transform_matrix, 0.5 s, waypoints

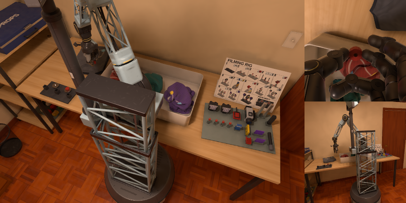R 371 482 223, 0 -1 -100, 98 21 0, 22, tips 0 -23 177, 30 31 178, 0 22 180, -30 -25 119. Base. Camera -507 -310 1181, 57 22 -79, 36 -93 0
matrix: -0.211 0.978 0.000 0.371 0.977 0.211 -0.009 0.482 -0.009 -0.002 -1.000 0.223; gripper: 0.022; thumb: 0.000 -0.023 0.177; index: 0.030 0.031 0.178; middle: 0.000 0.022 0.180; ring: -0.030 -0.025 0.119
base: 0.000 0.000 0.000

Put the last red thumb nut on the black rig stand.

matrix: 0.005 1.000 0.000 0.264 1.000 -0.005 0.000 0.659 0.000 0.000 -1.000 0.224; gripper: 0.007; thumb: 0.000 -0.017 0.176; middle: 0.000 0.014 0.177
